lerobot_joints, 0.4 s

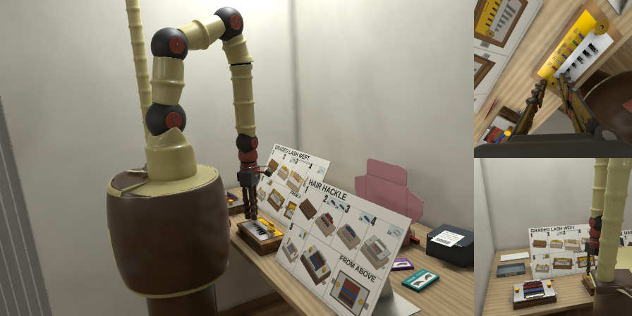R joints -23 11 53 116 -9 0 -112, 313 120 88, 0 0 -100, -59 -81 0, 31. Torso joints 348. Base. Camera 31 -1217 662, 17 95 -25, 98 -20 -9
{"j1.pos": -22.8, "j2.pos": 11.2, "j3.pos": 52.6, "j4.pos": 116.2, "j5.pos": -8.9, "j6.pos": -0.2, "j7.pos": -112.1, "grip.pos": 24, "t1.pos": 347.5, "forward.pos": 0.0, "left.pos": 0.0, "turn_left.pos": 0.0}

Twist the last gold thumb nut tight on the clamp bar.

{"j1.pos": -22.7, "j2.pos": 11.2, "j3.pos": 52.7, "j4.pos": 116.1, "j5.pos": -17.5, "j6.pos": -0.1, "j7.pos": -146.3, "grip.pos": 0, "t1.pos": 348.4, "forward.pos": 0.0, "left.pos": -0.1, "turn_left.pos": 0.0}
